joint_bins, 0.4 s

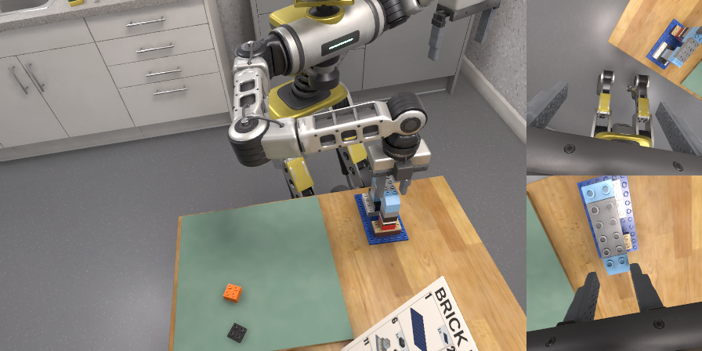R joints 90 32 -81 93 -89 99 -94, 467 -123 166, 0 0 -100, 42 91 0, 39. L joints 131 30 -91 93 -53 106 -117, 370 106 386, 0 0 -100, -9 -100 0, 110. Torso joints 321. Base. Camera 851 -563 823, -65 25 -72, 48 87 -13

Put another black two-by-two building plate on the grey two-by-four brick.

126 169 132 132 127 130 110 107 128 128 128 128 128 128 128 255 128 128 128 128
